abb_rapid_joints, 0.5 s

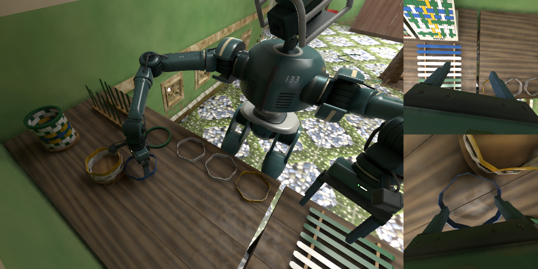R joints 88 54 -106 87 -95 69 52, 519 -339 37, 9 -3 -100, -31 -95 0, 104. L joints 128 59 -107 106 -79 81 31, 487 268 319, 38 -10 -92, -25 -97 0, 90. Torso joints 349. Base. Camera 761 125 732, -57 -37 -74, -56 83 2
T_ROB_R: MoveAbsJ [88.2,54.3,-105.8,86.5,-94.8,69.2,51.9], vmax, fine, tool0;
T_ROB_R: g_MoveTo 104.0;
T_ROB_L: MoveAbsJ [127.9,59.4,-106.5,105.9,-79.4,81.1,31.4], vmax, fine, tool0;
T_ROB_L: g_MoveTo 89.6;
Set_torso [349.1];
Set_base [0.0,0.0,0.0];

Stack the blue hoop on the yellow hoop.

T_ROB_R: MoveAbsJ [91.7,55.0,-105.8,87.9,-93.1,72.1,51.8], vmax, fine, tool0;
T_ROB_R: g_MoveTo 106.4;
T_ROB_L: MoveAbsJ [128.1,59.3,-106.4,105.8,-79.2,81.3,31.3], vmax, fine, tool0;
Set_torso [347.8];
Set_base [-0.1,0.0,0.0];
